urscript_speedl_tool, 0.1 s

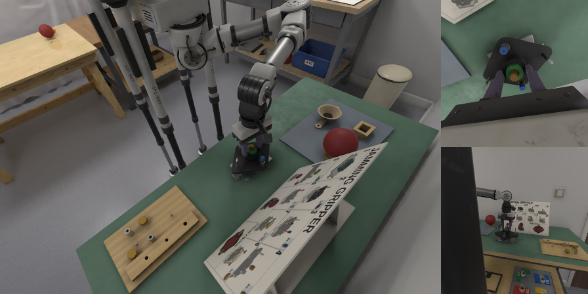R 53 532 426, 1 100 0, -84 1 -54, 47. Base. Camera 618, -7 77 63, 100 9 0

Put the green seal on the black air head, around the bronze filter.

speedl(in_tool([0.000, 0.000, 0.000, 0.00, 0.00, 0.00]), a=5)
rq_move(144)
set_base([0.000, 0.000, 0.00])
